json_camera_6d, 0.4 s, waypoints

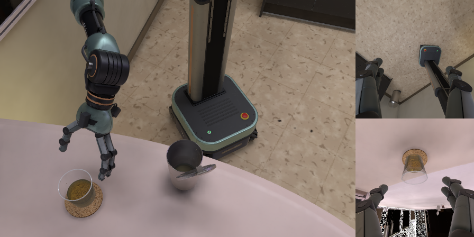R -224 97 772, -33 87 37, 85 44 -30, 113, tips 0 -66 145, 12 64 147, -12 65 146. L 636 -527 976, 1 54 84, -89 38 -24, 126, tips 0 75 145, 12 -74 147, -12 -74 147. Camera 840, -1 -54 -84
{"right": {"position": [-0.224, 0.097, 0.772], "rotation": [0.421, -0.215, 0.881, 0.847, 0.442, -0.296], "gripper": 0.113, "thumb": [0.000, -0.066, 0.145], "index": [0.012, 0.064, 0.147], "middle": [-0.012, 0.065, 0.146]}, "left": {"position": [0.636, -0.527, 0.976], "rotation": [0.450, 0.748, -0.487, -0.893, 0.384, -0.235], "gripper": 0.126, "thumb": [0.000, 0.075, 0.145], "index": [0.012, -0.074, 0.147], "middle": [-0.012, -0.074, 0.147]}}

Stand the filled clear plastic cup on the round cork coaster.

{"right": {"position": [-0.212, 0.066, 0.750], "rotation": [0.430, -0.217, 0.877, 0.841, 0.449, -0.301], "gripper": 0.113, "thumb": [0.000, -0.066, 0.145], "index": [0.012, 0.064, 0.147], "middle": [-0.012, 0.065, 0.146]}, "left": {"position": [0.637, -0.527, 0.976], "rotation": [0.450, 0.748, -0.488, -0.893, 0.384, -0.236], "gripper": 0.126, "thumb": [0.000, 0.075, 0.145], "index": [0.012, -0.074, 0.147], "middle": [-0.012, -0.074, 0.147]}}
